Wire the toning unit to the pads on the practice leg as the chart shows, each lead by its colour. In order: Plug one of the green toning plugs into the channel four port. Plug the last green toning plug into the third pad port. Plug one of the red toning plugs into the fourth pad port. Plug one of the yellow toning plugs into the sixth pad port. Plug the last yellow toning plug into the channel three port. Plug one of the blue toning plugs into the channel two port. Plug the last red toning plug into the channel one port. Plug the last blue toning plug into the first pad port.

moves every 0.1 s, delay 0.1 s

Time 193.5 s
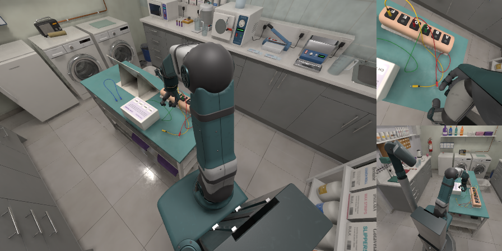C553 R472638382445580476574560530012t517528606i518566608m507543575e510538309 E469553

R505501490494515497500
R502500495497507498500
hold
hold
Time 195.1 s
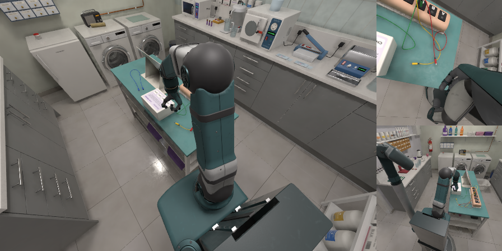C553 R473638379444580481580559512012t517528606i518566608m507543575e511538309 E469553

R499499499 B488499571
B487499575
R500500500500499500500 B487499579
B486499583
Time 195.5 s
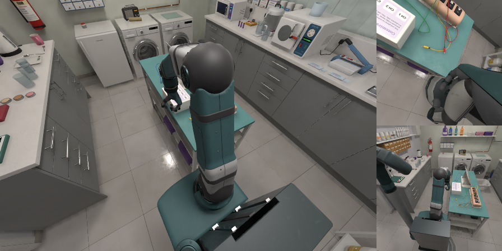C553 R473638378444580480580559512012t517528606i518566608m507543575e511538310 E469553

B486499586
R500500500 B485499587
B485499588
B485499589
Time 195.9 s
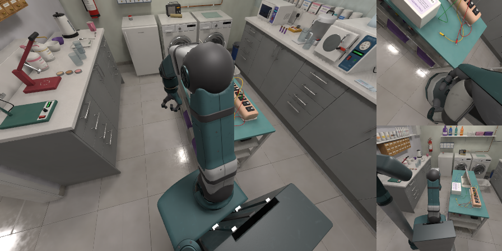C553 R473638378444580480580559512012t517528606i518566608m507543575e511538310 E469553

B485499590
B485499589
B486499588
B486499586
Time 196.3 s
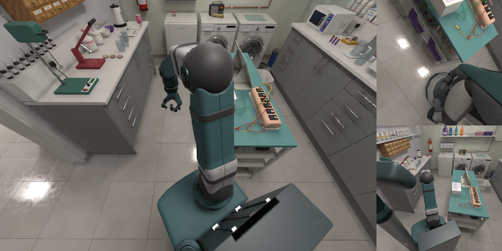C553 R473638379444580480580559512012t517528606i518566608m507543575e510538309 E469553

B486499584
B486499580
B487499577
B488499572
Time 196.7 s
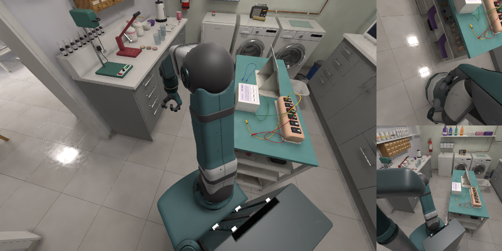C553 R473638378444580480580559512012t517528606i518566608m507543575e511538310 E469553

B489499567
B490499561
B490499556
B491499550
